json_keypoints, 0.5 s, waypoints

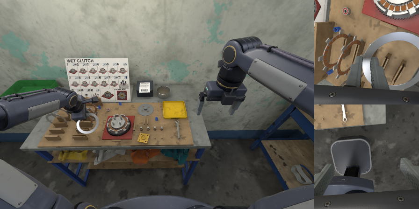R 389 -217 337, 0 0 -100, 0 -100 0, 110. L 531 357 165, 42 9 -90, -88 -20 -43, 13. Base. Camera 53 -1 723, 70 -1 -72, -1 -100 0
{"right": {"points": [389.5, -217.4, 457.3, 389.5, -152.4, 337.3, 389.3, -282.4, 337.4]}, "left": {"points": [481.1, 346.1, 273.7, 516.5, 353.3, 158.1, 545.9, 359.8, 172.3]}, "base": [0.0, 0.0, 0.000]}

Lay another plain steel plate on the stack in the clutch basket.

{"right": {"points": [389.7, -217.7, 457.2, 389.7, -152.7, 337.2, 389.5, -282.7, 337.1]}, "left": {"points": [569.0, 237.4, 250.6, 573.9, 237.9, 130.0, 600.8, 238.9, 134.1]}, "base": [0.0, -0.1, 0.000]}
